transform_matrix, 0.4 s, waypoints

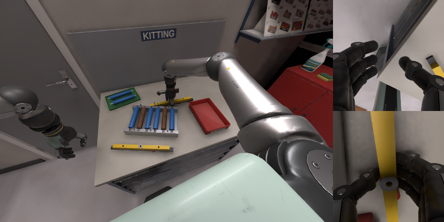R 677 -306 873, 7 -8 -99, 98 -19 8, 17, tips 0 -18 144, 23 16 146, 0 16 146, -23 16 147. L 492 276 965, -3 7 -100, 38 -92 -7, 32, tips 0 25 145, 23 -24 147, 0 -24 146, -23 -24 147. Base. Head -23 49. Camera 128 -31 1480, 60 -26 -75, -40 -92 0
right matrix: 0.198 0.978 0.070 0.677 0.978 -0.193 -0.077 -0.306 -0.062 0.083 -0.995 0.873; gripper: 0.017; thumb: 0.000 -0.018 0.144; index: 0.023 0.016 0.146; middle: 0.000 0.016 0.146; ring: -0.023 0.016 0.147
left matrix: 0.924 0.382 -0.029 0.492 0.383 -0.921 0.065 0.276 -0.001 -0.071 -0.997 0.965; gripper: 0.032; thumb: 0.000 0.025 0.145; index: 0.023 -0.024 0.147; middle: 0.000 -0.024 0.146; ring: -0.023 -0.024 0.147
base: 0.000 0.000 0.000
head: -0.408 0.851

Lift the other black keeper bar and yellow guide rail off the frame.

right matrix: 0.198 0.978 0.070 0.677 0.978 -0.192 -0.076 -0.305 -0.060 0.083 -0.995 0.877; gripper: 0.023; thumb: 0.000 -0.023 0.144; index: 0.023 0.022 0.146; middle: 0.000 0.022 0.146; ring: -0.023 0.022 0.147
left matrix: 0.924 0.382 -0.028 0.492 0.383 -0.921 0.065 0.276 -0.001 -0.071 -0.997 0.965; thumb: 0.000 0.026 0.145; middle: 0.000 -0.025 0.146; ring: -0.023 -0.024 0.146
